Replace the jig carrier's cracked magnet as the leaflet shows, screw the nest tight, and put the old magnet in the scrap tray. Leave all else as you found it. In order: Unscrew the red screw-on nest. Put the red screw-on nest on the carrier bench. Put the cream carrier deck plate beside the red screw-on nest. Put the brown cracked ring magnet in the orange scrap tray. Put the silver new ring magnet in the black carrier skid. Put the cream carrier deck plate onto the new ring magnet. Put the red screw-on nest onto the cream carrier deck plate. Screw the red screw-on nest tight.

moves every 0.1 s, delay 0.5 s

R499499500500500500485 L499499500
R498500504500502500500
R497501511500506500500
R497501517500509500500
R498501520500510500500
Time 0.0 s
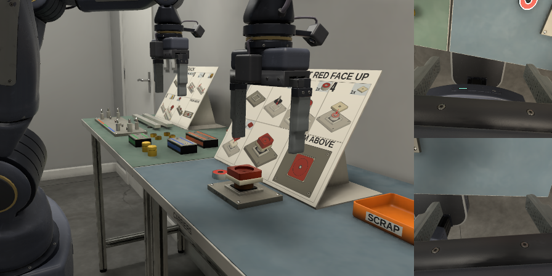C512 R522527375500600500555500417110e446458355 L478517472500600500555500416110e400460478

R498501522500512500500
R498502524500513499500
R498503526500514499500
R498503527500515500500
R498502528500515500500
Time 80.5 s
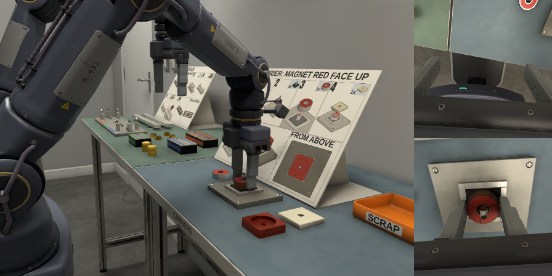C512 R521562433500600500548500412041e476470378 L478517472500600500555500416110e400460478

R499496500
R499496500
R499496500
hold
R499498500
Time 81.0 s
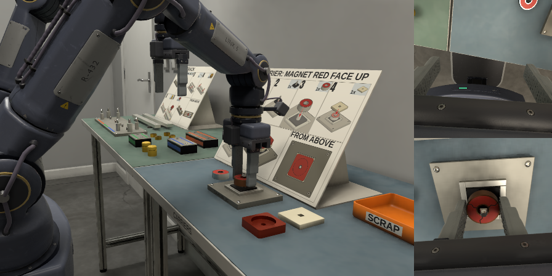C512 R521560433500600500548500412041e475470377 L478517472500600500555500416110e400460478

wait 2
R499498500
R499496500
R499494500
R498494500
R498494500
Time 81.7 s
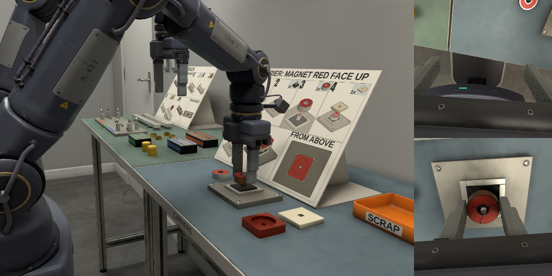C512 R521559433500600500548500412041e475469377 L478517472500600500555500416110e400460478

R499493500
R499492500
R499493500
R499493501
R499493501
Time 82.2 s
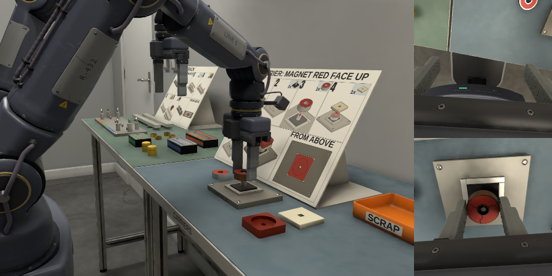C512 R521557433500600500548500412041e474469377 L478517472500600500555500416110e400460478

R499493500
R500493500
R500494500
R499496499
hold
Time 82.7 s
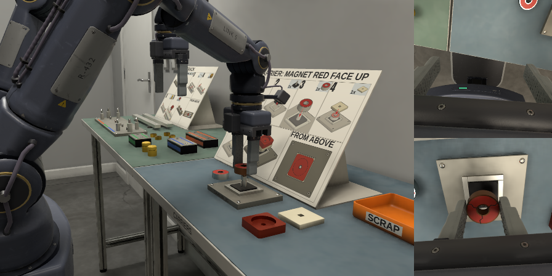C512 R521554433500600500548500412041e474468377 L478517472500600500555500416110e400460478

hold
hold
R500499497
R503498494500500499500
R506499491501500499500
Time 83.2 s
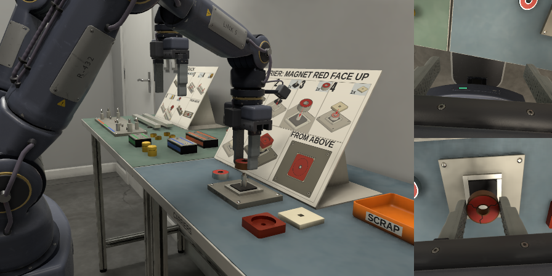C512 R521551433500600500548500412041e473468376 L478517472500600500555500416110e400460478

R508499489501500499500e503502493
R510498486
R512497484500500499500
R514498481501500498500
R515498477
R516497475501501498500
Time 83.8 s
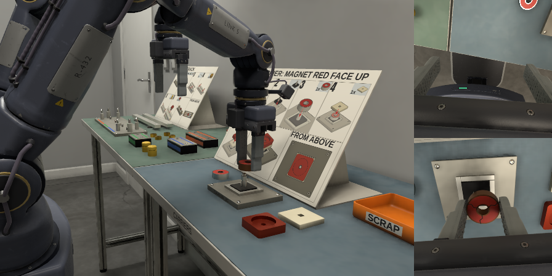C512 R523551430500600501548500412041e473467375 L478517472500600500555500416110e400460478

R518497475
R519497475500500498500
R519496474501500498500
R520496473501501497500
R522496471
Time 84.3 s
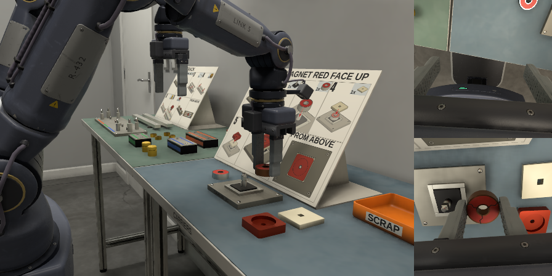C512 R531551419503600502548501412041e473468370 L478517472500600500555500416110e400460478

R523497471501500498500
R524498473501500498500
R526499476501501497500
R528499481
R530498487501500498500
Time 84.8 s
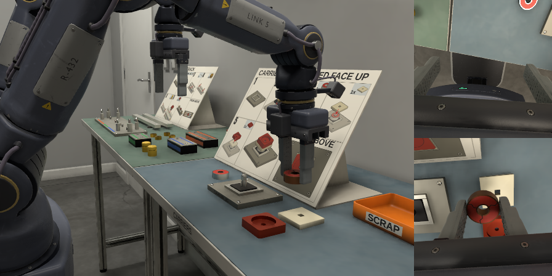C512 R543550405507600504547500412041e473469366 L478517472500600500555500416110e400460478

R531499493501500498500
R530501500500501497500
R529502505500501497500
R528501507
R526501507501500498500
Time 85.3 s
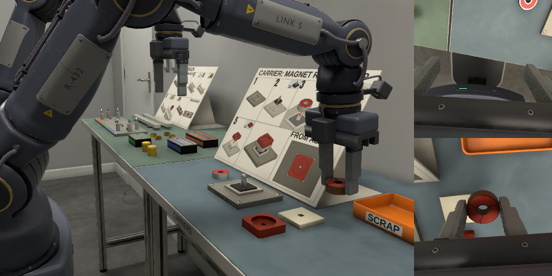C512 R558549392510599506546501411041e479474364 L478516472500600500555500416110e400460478

R524502507
R521503507501500498500
R515506505
R508507503
R503508501500501499500
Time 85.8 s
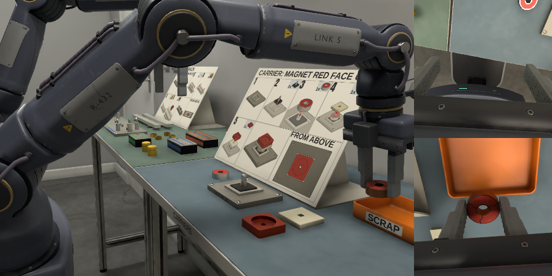C512 R575550393513599507545500411041e490485369 L478517472500600500555500416110e399460478

R501507500
R499503500500500499500
hold
hold
hold
